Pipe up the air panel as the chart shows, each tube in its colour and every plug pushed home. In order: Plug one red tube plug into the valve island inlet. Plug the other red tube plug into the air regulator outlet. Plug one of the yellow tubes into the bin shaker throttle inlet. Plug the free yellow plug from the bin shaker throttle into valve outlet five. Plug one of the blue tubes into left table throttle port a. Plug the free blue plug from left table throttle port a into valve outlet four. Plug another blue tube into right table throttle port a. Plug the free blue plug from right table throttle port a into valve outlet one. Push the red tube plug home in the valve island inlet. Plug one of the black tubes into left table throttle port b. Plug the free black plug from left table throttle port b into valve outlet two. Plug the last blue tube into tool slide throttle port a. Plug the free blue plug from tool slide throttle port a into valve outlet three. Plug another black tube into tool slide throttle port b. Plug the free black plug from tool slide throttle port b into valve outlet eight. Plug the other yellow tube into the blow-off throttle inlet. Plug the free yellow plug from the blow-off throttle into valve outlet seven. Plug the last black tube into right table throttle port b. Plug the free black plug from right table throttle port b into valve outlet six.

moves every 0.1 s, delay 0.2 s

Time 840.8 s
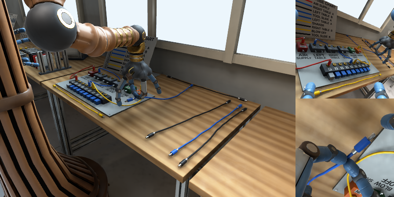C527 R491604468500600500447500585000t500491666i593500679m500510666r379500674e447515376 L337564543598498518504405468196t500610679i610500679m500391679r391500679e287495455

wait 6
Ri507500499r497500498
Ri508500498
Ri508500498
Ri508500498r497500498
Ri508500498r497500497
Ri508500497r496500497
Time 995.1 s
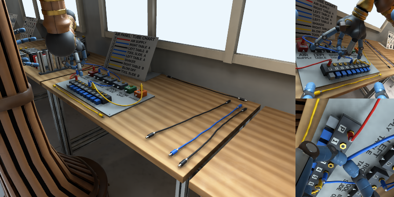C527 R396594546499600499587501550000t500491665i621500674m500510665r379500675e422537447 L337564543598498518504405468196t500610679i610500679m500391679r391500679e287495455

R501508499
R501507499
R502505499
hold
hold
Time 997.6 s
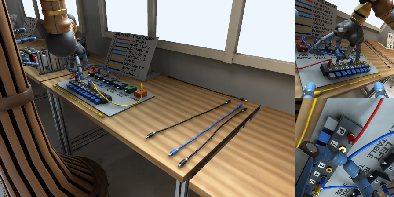C527 R396599546499600500586500551000t500492665i621500674m500509665r379500675e423537446 L337564543598498518504405468196t500610679i610500679m500391679r391500679e287495455

hold
hold
hold
hold
hold
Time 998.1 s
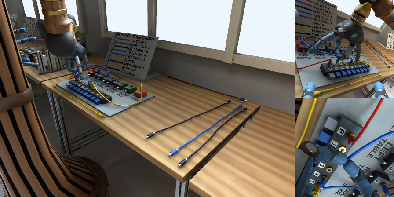C527 R396599546499600500586500551000t500492665i621500674m500509665r379500675e423537446 L337564543598498518504405468196t500610679i610500679m500391679r391500679e287495455

hold
hold
hold
hold
hold
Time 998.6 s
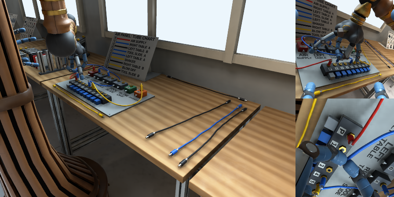C527 R396599546499600500586500551000t500492665i621500674m500509665r379500675e423537446 L337564543598498518504405468196t500610679i610500679m500391679r391500679e287495455

hold
hold
hold
hold
hold
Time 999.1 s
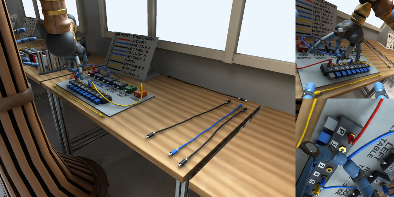C527 R396599546499600500586500551000t500492665i621500674m500509665r379500675e423537446 L337564543598498518504405468196t500610679i610500679m500391679r391500679e287495455

hold
hold
hold
hold
hold
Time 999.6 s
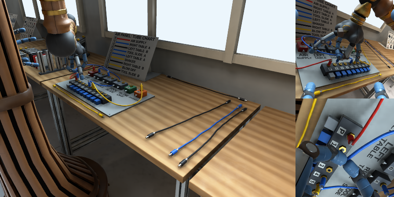C527 R396599546499600500586500551000t500492665i621500674m500509665r379500675e423537446 L337564543598498518504405468196t500610679i610500679m500391679r391500679e287495455

hold
hold
hold
hold
hold
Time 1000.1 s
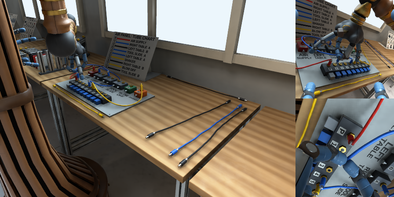C527 R396599546499600500586500551000t500492665i621500674m500509665r379500675e423537446 L337564543598498518504405468196t500610679i610500679m500391679r391500679e287495455

hold
hold
hold
hold
hold
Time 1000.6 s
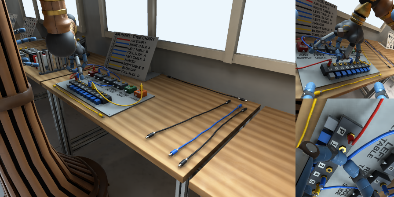C527 R396599546499600500586500551000t500492665i621500674m500509665r379500675e423537446 L337564543598498518504405468196t500610679i610500679m500391679r391500679e287495455

hold
hold
hold
hold
hold
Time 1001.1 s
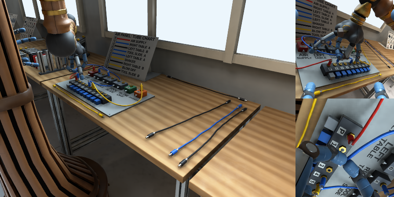C527 R396599546499600500586500551000t500492665i621500674m500509665r379500675e423537446 L337564543598498518504405468196t500610679i610500679m500391679r391500679e287495455

hold
hold
hold
hold
hold
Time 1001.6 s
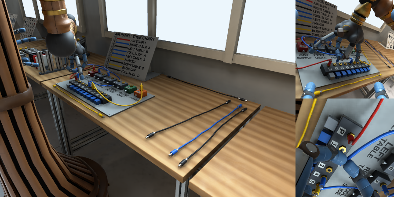C527 R396599546499600500586500551000t500492665i621500674m500509665r379500675e423537446 L337564543598498518504405468196t500610679i610500679m500391679r391500679e287495455

hold
hold
R501501500
hold
R502502500
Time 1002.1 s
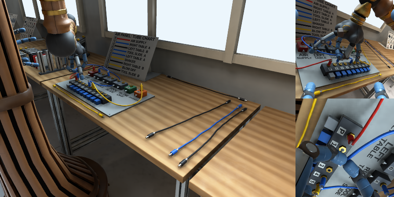C527 R396599546499600500586500551000t500492665i621500674m500509665r379500675e423537446 L337564543598498518504405468196t500610679i610500679m500391679r391500679e287495455

R503503500
R503503500
R503503500
R503503500
R502502500
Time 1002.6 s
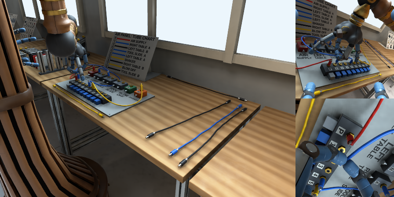C527 R397600546499600500586500551000t500492665i621500674m500509665r379500675e423537446 L337564543598498518504405468196t500610679i610500679m500391679r391500679e287495455

hold
R501500500
hold
hold
hold
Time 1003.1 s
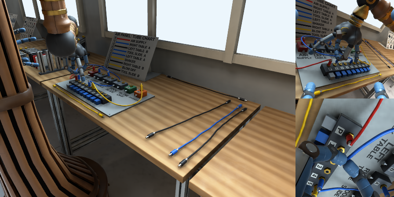C527 R398601547499600500586500551000t500492665i621500674m500509665r379500675e423537446 L337564543598498518504405468196t500610679i610500679m500391679r391500679e287495455

hold
hold
hold
hold
hold
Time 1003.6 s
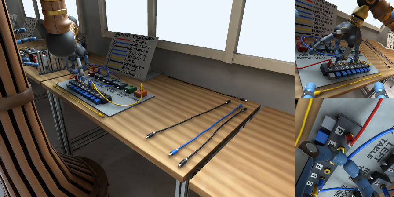C527 R398601547499600500586500551000t500492665i621500674m500509665r379500675e423537446 L337564543598498518504405468196t500610679i610500679m500391679r391500679e287495455

hold
hold
hold
hold
hold
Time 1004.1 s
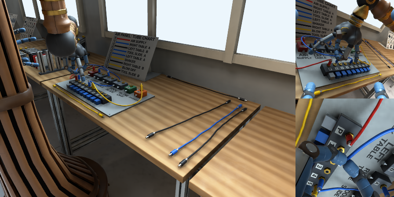C527 R398601547499600500586500551000t500492665i621500674m500509665r379500675e423537446 L337564543598498518504405468196t500610679i610500679m500391679r391500679e287495455

hold
hold
hold
hold
hold
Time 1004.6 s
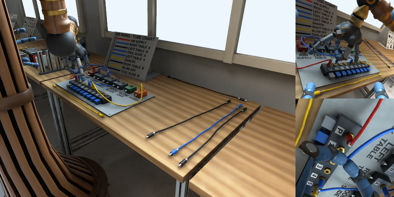C527 R398601547499600500586500551000t500492665i621500674m500509665r379500675e423537446 L337564543598498518504405468196t500610679i610500679m500391679r391500679e287495455

hold
hold
hold
hold
hold
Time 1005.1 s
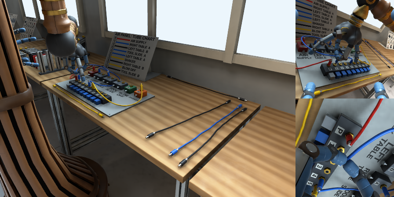C527 R398601547499600500586500551000t500492665i621500674m500509665r379500675e423537446 L337564543598498518504405468196t500610679i610500679m500391679r391500679e287495455

hold
hold
R501501500
R501502500
R501502499
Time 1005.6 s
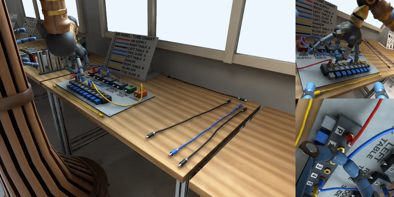C527 R398601547499600500586500551000t500492665i621500674m500509665r379500675e423537446 L337564543598498518504405468196t500610679i610500679m500391679r391500679e287495455

R501502499
R501502499
R501502500
hold
hold
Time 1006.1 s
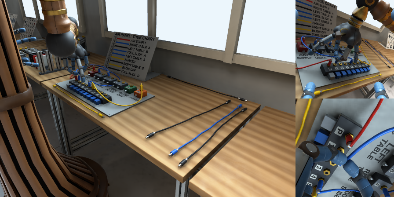C527 R398603547499600500586500551000t500492665i621500674m500509665r379500675e423537446 L337564543598498518504405468196t500610679i610500679m500391679r391500679e287495455

hold
R501501499t500508494i501500500m500489492r499500500
R500502499t500510492i499500501m500485489r501500500
R500503498i497500502r503500501
R501503498t500510492i495500502
R501503499r504500502
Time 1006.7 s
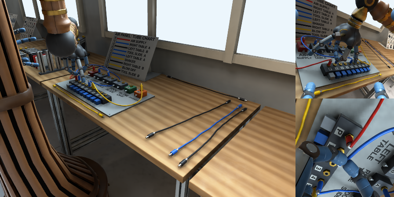C527 R398603547499600500586500551000t500492664i621500675m500509664r379500675e423537446 L337564543598498518504405468196t500610679i610500679m500391679r391500679e287495455

R501503499i497500501
R501503499
R501503499
R501504500
R501504500r501500500
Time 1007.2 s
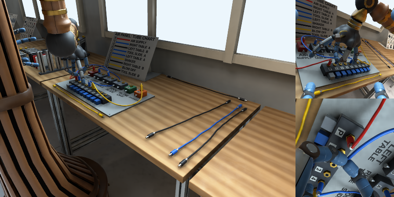C527 R398604546499600500586500551000t500493664i616500676m500508664r384500677e423537446 L337564543598498518504405468196t500610679i610500679m500391679r391500679e287495455

R501503500
R501503499
R501503499
hold
hold
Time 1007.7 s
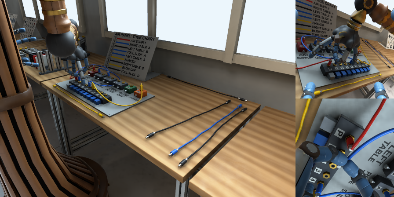C527 R398605547499600500586500551000t500493664i616500677m500508664r385500677e423537446 L337564543598498518504405468196t500610679i610500679m500391679r391500679e287495455

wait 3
R501500499t500509493m500487490
R500499500t500508494i499500501m500489492
Rt500507495m500490493
Rm500491493
Rt500506495m500491494
Rm500492494
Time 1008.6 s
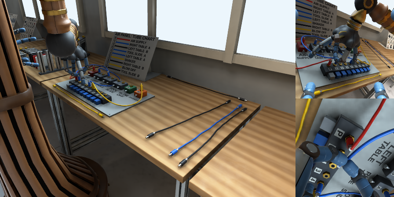C527 R397605547499600500586500551000t500493664i616500677m500508664r385500677e423537446 L337564543598498518504405468196t500610679i610500679m500391679r391500679e287495455

Rt500506496i500500499r499500500
Rt500502497i508500496m500496496r492500496
Rt500496498i517500491m500502498r480500489
Rt500492499i524500486m500506499r477500486
Rt500493499i520500487m501506499r479500486
Rt500495500i515500489m501506500r486500489
Rt500498500i509500492
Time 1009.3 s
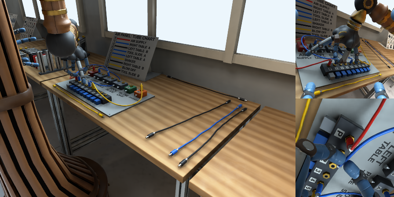C527 R398605547499600500586500551006t500487663i634500667m499512663r365500666e423537446 L337564543598498518504405468196t500610679i610500679m500391679r391500679e287495455

Rm500501500
Rt500501500
R501499499i503500497m500499500
Ri503500497r499500500
R501499499
R501498499i503500497
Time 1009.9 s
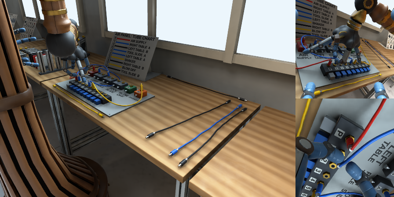C527 R397605547499600500586500551012t500484663i642500661m500516663r355500657e423537446 L337564543598498518504405468196t500610679i610500679m500391679r391500679e287495455

R501495500i503500497
R501492500i503500497
R500492500i503500497
R501495499i503500497
R501497499i503500497
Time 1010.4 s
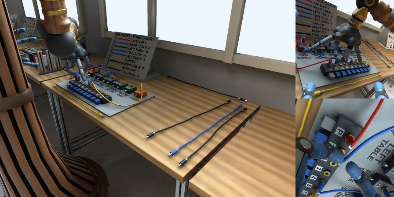C527 R398603547499600500586500551012t500484663i639500663m500516663r354500657e423537446 L337564543598498518504405468196t500610679i610500679m500391679r391500679e287495455

hold
Ri505500496
hold
Rt500503500i509500492m500497500
R501500499t500505500m500495500
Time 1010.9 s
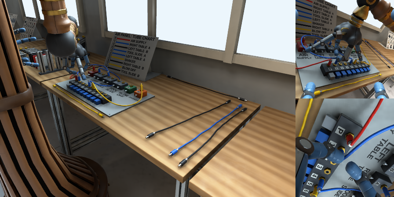C527 R398602547499600500586500551012t500484663i638500664m500516663r354500657e423537446 L337564543598498518504405468196t500610679i610500679m500391679r391500679e287495455

R502500498t500505500
R502500496t500505500m500495500
R503500495t500505500m500495500
R503499495t500504500m500495500
R503499496t500501499i503500497m500498498r501500501
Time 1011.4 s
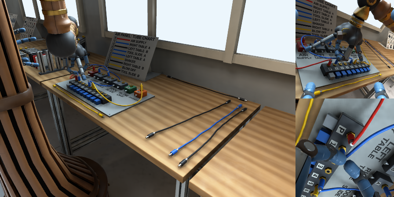C527 R398602546499600500586500551000t500491663i642500661m500511663r354500657e424537445 L337564543598498518504405468196t500610679i610500679m500391679r391500679e287495455

R503499496t500504497i500499500m500494495r504500503
R502500497i496500503m500494495r508500507
Ri494500504r508500507
Ri494500504r508500506
R501500499i498500502r507500505
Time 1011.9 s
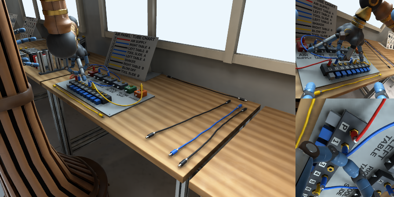C527 R399601544499600500586500551000t500493663i638500665m500508663r359500662e425537444 L337564543598498518504405468196t500610679i610500679m500391679r391500679e287495455

Ri501500499r505500504
Rr507500505
Ri501500499
Ri496500502r502500501
R500501500i495500503r501500500
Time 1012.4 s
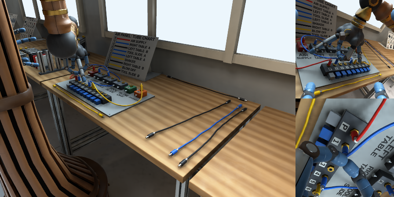C527 R399602544499600500586500551000t500493663i632500669m500508663r369500669e425537443 L337564543598498518504405468196t500610679i610500679m500391679r391500679e287495455

R500502500i495500503
R500503500i494500503r503500502
R500504500r505500503
R500504499i496500502
R501503499i497500502r502500501
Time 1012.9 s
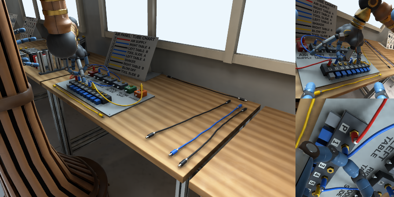C527 R399603544499600500586500551000t500493663i625500672m500508663r372500671e425537444 L337564543598498518504405468196t500610679i610500679m500391679r391500679e287495455

R501504499r502500501
R501505499i498500501
R502505499
R502506499r502500501
R501507499
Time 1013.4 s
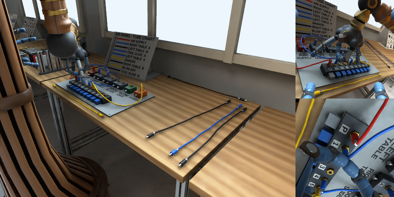C527 R398604544499600500586500551000t500494661i621500675m500508661r376500674e425537444 L337564543598498518504405468196t500610679i610500679m500391679r391500679e287495455

R501507499
R501507499r501500500
R501507499r501500500
R502507498r501500500
R502507498
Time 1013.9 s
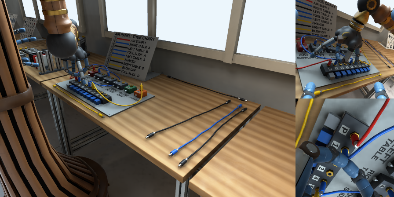C527 R398605544499600500586500551000t500494661i621500675m500507661r378500674e425537444 L337564543598498518504405468196t500610679i610500679m500391679r391500679e287495455

R502508498
hold
hold
R502505498
R502502498
R502498499
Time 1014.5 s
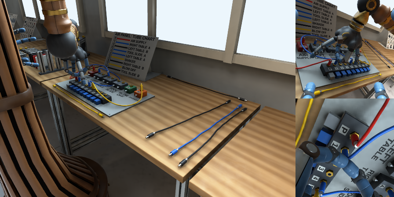C527 R399605544499600501586500551000t500494660i621500675m500507660r379500674e425537444 L337564543598498518504405468196t500610679i610500679m500391679r391500679e287495455

R502495499
R501493499
R500492500
R498494502
R495496504
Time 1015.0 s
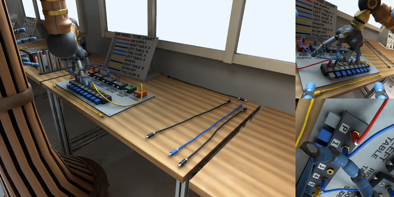C527 R399603544499600500586500551000t500494662i621500675m500507662r379500674e425537443 L337564543598498518504405468196t500610679i610500679m500391679r391500679e287495455

R493498507
R492498509
R492499508
R493501507
R494502506
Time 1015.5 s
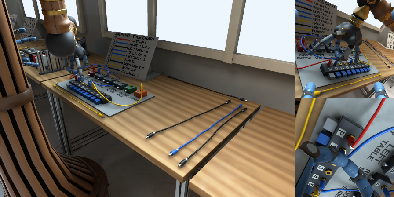C527 R396601547499600500586500551000t500494662i621500675m500507662r379500674e422537447 L337564543598498518504405468196t500610679i610500679m500391679r391500679e287495455

R495502505
R496502503
R497502502
hold
hold
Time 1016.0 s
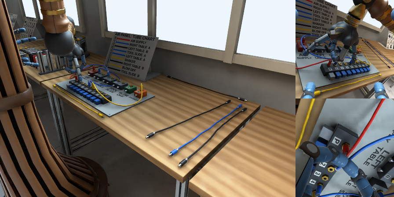C527 R392602550499600500586500551000t500494662i621500675m500507662r379500674e420537450 L337564543598498518504405468196t500610679i610500679m500391679r391500679e287495455

hold
R501501499
R502502500
R502502500
R501503499
R501504499
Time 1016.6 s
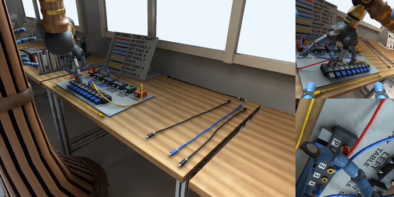C527 R392603551499600500586500551000t500494662i621500675m500507662r379500674e420537451 L337564543598498518504405468196t500610679i610500679m500391679r391500679e287495455

R501504499
R501504499
R501504499
R501505499
R501506499
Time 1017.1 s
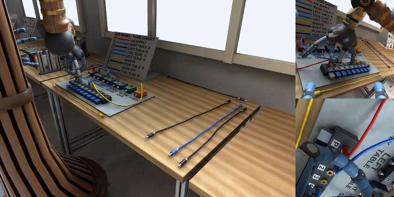C527 R392605551499600500586500551000t500494662i621500675m500507661r379500674e420537450 L337564543598498518504405468196t500610679i610500679m500391679r391500679e287495455

R502506499
R502507499
hold
R502508499
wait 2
R502505499
R502502499
R502498499
R502494499
R502490499
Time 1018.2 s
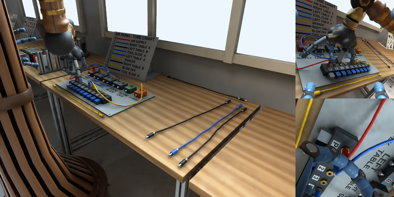C527 R392605551499600501586500551000t500494661i621500675m500507661r379500674e420537450 L336564543598498518504405468196t500610679i610500679m500391679r391500679e287495455

R501489499
R500491499
R500494499
R500496500
hold
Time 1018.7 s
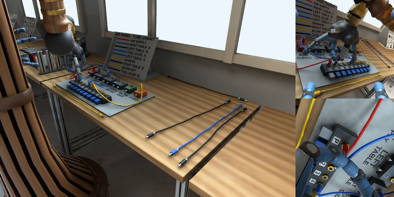C527 R392601550499600500586500551000t500494662i621500675m500507662r379500674e420537450 L337564543598498518504405468196t500610679i610500679m500391679r391500679e287495455

hold
hold
R503494497500498500500t500501499i503500499m500497498r497500499
R505486495500497500500t500496500i512500493m500503500r488500493
R508480493500495500500t500490501i518500488m500509501r484500490
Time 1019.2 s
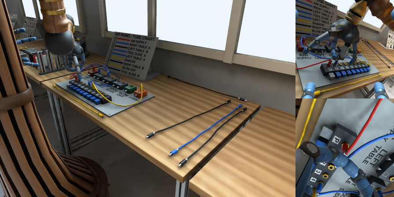C527 R392599550499600500586500551000t500494662i621500675m500507662r379500674e420537451 L337564543598498518504405468196t500610679i610500679m500391679r391500679e287495455

R511477490500494500500t500489501i516500489m500510501r481500486
R514480487499494500500i515500488r485500489
R517485486499493500500i510500492r490500492
R520491485499491500500r495500496
R522496482499488500500m500501500
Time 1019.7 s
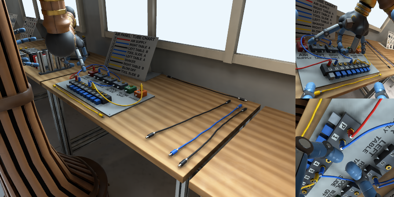C527 R397589545499600500580500559014t500483663i642500661m500516662r357500660e422537447 L337564543598498518504405468196t500610679i610500679m500391679r391500679e287495455

R525498478500487500500
R528499475500487500500
R532499472500486499500e522498472
R534498470499486499500
R536497470499487500500
